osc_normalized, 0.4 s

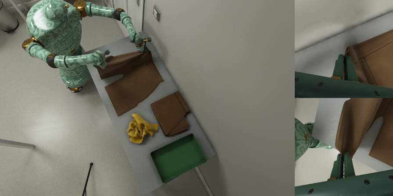R 580 -21 999, -31 13 -94, 94 21 -28, 4. L 728 361 902, 31 37 -88, 51 -84 -17, 5. Base. Camera 1226 -367 2224, -16 29 -94, 77 63 6

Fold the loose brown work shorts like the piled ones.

[0.000, 0.000, 0.000, 0.000, 0.000, 0.000, 0.95, 0.003, 0.004, 0.003, 0.000, 0.000, 0.000, 0.95, 0.000, 0.000, 0.000]
